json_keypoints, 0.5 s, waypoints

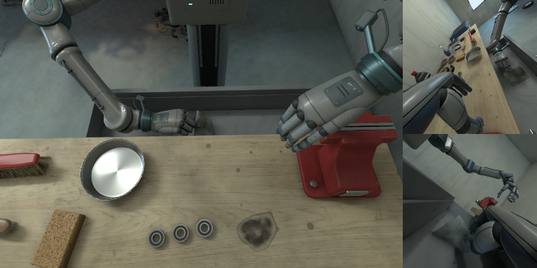R 476 -35 809, -1 65 -76, 0 76 65, 0, tips 19 47 120, 16 61 122, 7 33 71, -8 29 64, -17 31 56. L 597 191 1051, 0 0 -100, -38 93 0, 60, tips 15 -10 122, 21 -85 123, 4 -85 123, -13 -85 119, -28 -87 105. Camera 804 21 1438, -43 -5 -90, -3 100 -4
{"right": {"points": [477.2, -112.5, 900.6, 476.5, -42.2, 802.8, 476.5, -27.0, 815.8], "thumb": [18.7, 46.6, 119.9], "index": [15.9, 61.5, 121.9], "middle": [6.8, 33.0, 70.7], "ring": [-8.0, 28.8, 64.3], "little": [-16.6, 31.3, 56.5]}, "left": {"points": [596.6, 190.5, 1171.4, 581.7, 227.5, 1051.4, 611.8, 153.6, 1051.4], "thumb": [15.1, -10.2, 122.0], "index": [20.9, -85.1, 123.0], "middle": [4.3, -84.8, 122.7], "ring": [-12.8, -85.5, 119.4], "little": [-27.8, -86.6, 105.1]}}

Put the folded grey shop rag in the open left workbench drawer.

{"right": {"points": [478.9, -149.3, 880.2, 478.1, -86.6, 777.4, 478.1, -70.1, 789.5], "thumb": [22.1, 79.7, 96.0], "index": [22.6, 27.0, 105.6], "middle": [6.7, 33.3, 70.5], "ring": [-8.5, 29.2, 62.6], "little": [-16.4, 30.6, 58.3]}, "left": {"points": [596.7, 191.5, 1171.0, 582.2, 228.5, 1050.9, 612.0, 154.4, 1051.0], "thumb": [15.0, -9.9, 122.1], "index": [20.9, -85.5, 122.8], "middle": [4.3, -85.0, 122.7], "ring": [-12.8, -85.7, 119.4], "little": [-27.8, -86.8, 105.2]}}
